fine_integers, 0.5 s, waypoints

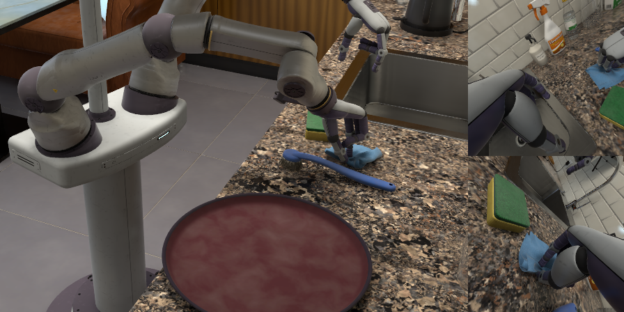R 690 68 19, 30 1 -95, 24 97 9, 0, tips 16 38 138, 23 62 139, 6 38 99, -11 31 88. L 592 306 138, -2 -14 -99, -100 0 2, 50, tips 17 3 137, 26 -92 138, 6 -37 99, -11 -31 88. Camera 1149 -1034 694, -49 71 -51, 81 59 4
68995,6830,1854,3576,28141,693,0,1567,3836,13768,2337,6223,13865,550,3773,9936,-1090,3084,8829,59249,30561,13788,21422,-21403,1239,5034,1667,265,13705,2620,-9182,13784,550,-3657,9868,-1090,-3076,8795

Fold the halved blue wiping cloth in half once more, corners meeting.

68938,6848,1503,3484,28217,576,0,1610,5075,13645,2343,6177,13853,550,3623,9886,-1088,3090,8714,59273,30573,13772,21424,-21400,1237,5054,1666,279,13703,2645,-9183,13782,550,-3600,9902,-1093,-3086,8770
